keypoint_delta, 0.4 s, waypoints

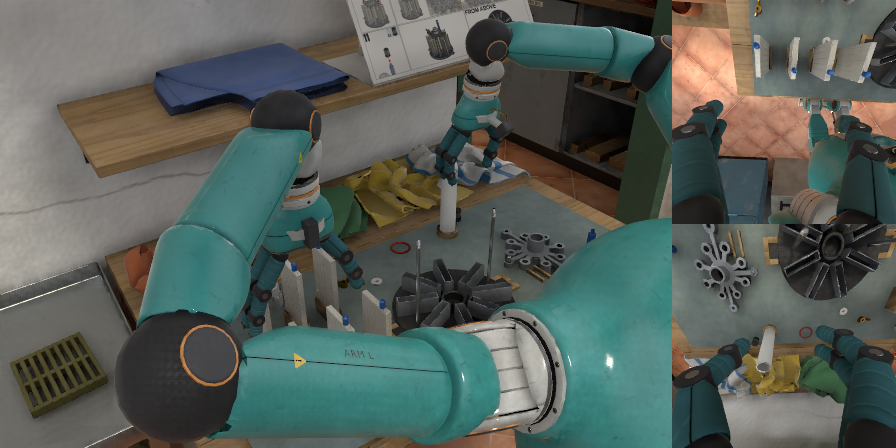R 204 526 1009, -7 99 12, -86 0 -51, 73, tips 0 -47 146, 12 43 147, -12 43 147. L -69 489 609, 0 100 0, 86 0 51, 126, tips 0 75 145, 12 -74 147, -12 -74 147. Base. Camera 753, -3 53 85, 100 6 0

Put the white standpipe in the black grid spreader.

R504558581486497511497497517t500504500i500498500m500498500 L500500500
